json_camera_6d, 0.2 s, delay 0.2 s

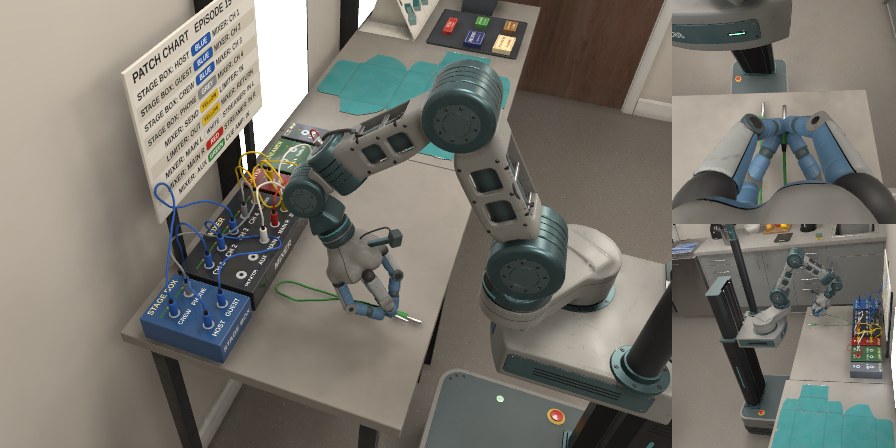R 90 143 1067, 52 76 40, -81 58 -5, 7, tips 0 -7 157, 11 0 158, 0 19 156, -18 0 156. Base. Camera 1758, 2 -73 -68
{"arm": {"position": [0.090, 0.143, 1.067], "rotation": [0.268, 0.298, -0.916, -0.813, 0.580, -0.049], "gripper": 0.007, "thumb": [0.000, -0.007, 0.157], "index": [0.011, 0.000, 0.158], "middle": [0.000, 0.019, 0.156], "ring": [-0.018, 0.000, 0.156]}, "base": [0.000, 0.000, 0.000]}

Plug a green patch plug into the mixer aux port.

{"arm": {"position": [0.045, 0.115, 1.039], "rotation": [0.354, 0.430, -0.830, -0.877, 0.461, -0.135], "gripper": 0.000, "thumb": [0.000, 0.001, 0.152], "index": [-0.002, 0.000, 0.150], "middle": [0.000, 0.008, 0.151], "ring": [-0.008, 0.000, 0.151]}, "base": [0.000, 0.000, 0.000]}
